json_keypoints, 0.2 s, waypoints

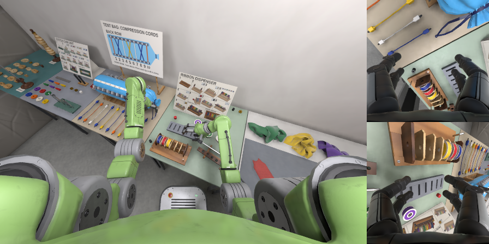R 461 -39 119, 17 59 -79, 24 75 62, 68, tips 18 -42 146, 18 42 146, -18 41 146, -18 -42 146. L 585 244 169, 7 5 -100, 60 -80 0, 110, tips 18 63 147, 18 -63 147, -18 -62 147, -18 63 147. Base. Head 0 57. Camera 103 0 821, 54 0 -84, 0 -100 0
{"right": {"points": [440.6, -110.5, 213.3, 450.3, -72.4, 91.7, 471.0, -6.5, 145.7], "thumb": [18.4, -42.0, 146.4], "index": [18.4, 41.7, 146.4], "middle": [-18.4, 41.1, 146.1], "ring": [-18.4, -42.1, 146.4]}, "left": {"points": [577.0, 237.6, 288.9, 624.7, 192.4, 169.3, 546.2, 295.9, 169.4], "thumb": [18.3, 63.2, 146.9], "index": [18.4, -62.7, 146.8], "middle": [-18.4, -62.2, 146.9], "ring": [-18.4, 63.0, 147.1]}, "base": [0.0, 0.0, 0.000], "head": [0.002, 0.999]}

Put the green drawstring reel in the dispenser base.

{"right": {"points": [441.8, -126.0, 208.9, 449.1, -81.6, 89.4, 480.9, -22.3, 145.4], "thumb": [18.4, -42.1, 146.4], "index": [18.4, 42.2, 146.4], "middle": [-18.4, 41.0, 146.0], "ring": [-18.4, -42.2, 146.3]}, "left": {"points": [576.9, 237.8, 288.8, 624.7, 192.5, 169.2, 546.1, 296.3, 169.4], "index": [18.4, -62.9, 146.7], "middle": [-18.4, -61.7, 146.8], "ring": [-18.4, 63.3, 147.0]}, "base": [0.0, -0.1, 0.000], "head": [-0.001, 0.999]}
